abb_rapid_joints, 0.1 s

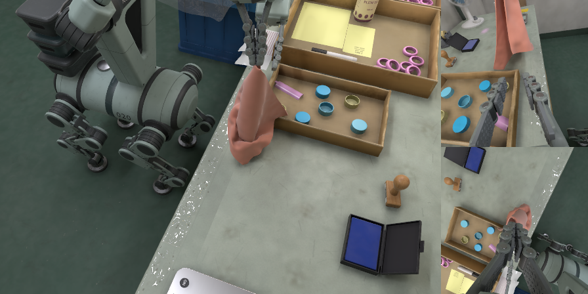R joints 143 -22 117 62 44 95 43, 591 -324 1031, 18 -17 -97, -97 -18 -15, 0. L joints 118 27 -110 97 -34 25 -37, 574 -144 866, 18 -85 -49, -98 -20 0, 32. Torso joints 124. Camera 724 -878 1500, -21 56 -80, 94 35 0
T_ROB_R: MoveAbsJ [142.9,-21.6,116.9,62.5,43.5,95.2,42.8], vmax, fine, tool0;
T_ROB_R: g_MoveTo 0.2;
T_ROB_L: MoveAbsJ [118.3,27.3,-110.0,97.0,-33.8,25.1,-36.7], vmax, fine, tool0;
T_ROB_L: g_MoveTo 32.0;
Set_torso [124.2];

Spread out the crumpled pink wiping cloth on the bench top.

T_ROB_R: MoveAbsJ [144.6,-22.6,116.5,62.3,43.0,97.1,43.0], vmax, fine, tool0;
T_ROB_R: g_MoveTo 0.0;
T_ROB_L: MoveAbsJ [117.8,27.1,-110.2,96.9,-34.2,24.4,-36.8], vmax, fine, tool0;
Set_torso [125.5];
